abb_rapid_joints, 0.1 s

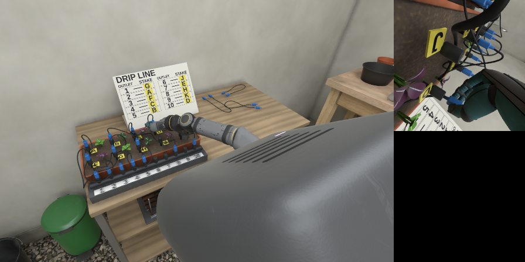R joints 41 50 68 81 9 15 -136, 689 118 981, 93 2 -37, -3 100 -3, 8, tips 12 29 104, 17 49 105, 4 49 105. Torso joints 418. Base. Camera -75 244 1544, 71 -32 -63, -40 -91 0
MoveAbsJ [41.2,50.1,68.5,80.8,8.7,15.0,-135.9], vmax, fine, tool0;
g_MoveTo 7.8;
Set_thumb [12.2,28.7,103.9];
Set_index [17.1,49.0,105.3];
Set_middle [3.6,49.0,105.3];
Set_torso [418.1];
Set_base [0.0,0.0,0.0];

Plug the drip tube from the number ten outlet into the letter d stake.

MoveAbsJ [41.5,50.4,68.6,81.2,8.6,14.7,-136.2], vmax, fine, tool0;
g_MoveTo 0.0;
Set_thumb [14.1,44.1,98.1];
Set_index [16.6,38.8,101.1];
Set_middle [3.9,42.7,102.5];
